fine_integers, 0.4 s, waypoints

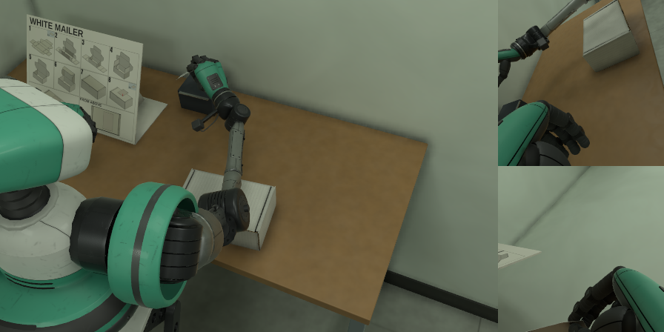R 702 -11 189, 65 66 -39, 27 28 92, 0, tips 15 40 123, 21 51 125, 4 54 124, -13 51 121, -28 50 109. L 414 217 146, 0 -1 -100, -30 95 -1, 24, tips 15 -27 124, 21 -67 125, 4 -66 125, -12 -67 121, -27 -69 109. Base. Camera -349 -481 1094, 62 19 -76, 23 -97 -6
70164,-1063,18948,8788,21407,14238,0,1532,4012,12296,2108,5100,12462,379,5449,12448,-1279,5118,12142,-2779,5037,10944,41350,21712,14603,4839,-30996,97,2434,1505,-2712,12413,2062,-6656,12529,432,-6637,12511,-1248,-6674,12136,-2725,-6880,10914,0,0,0

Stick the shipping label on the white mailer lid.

64284,-5464,19701,8521,21596,14416,0,1602,4615,12105,2052,4697,12296,385,5268,12359,-1179,5025,12141,-2777,5092,10943,40779,17716,14540,5561,-30829,-31,6421,1496,-563,12421,2065,-8841,12536,429,-8854,12515,-1251,-8746,12144,-2723,-8940,10876,1,-4,0
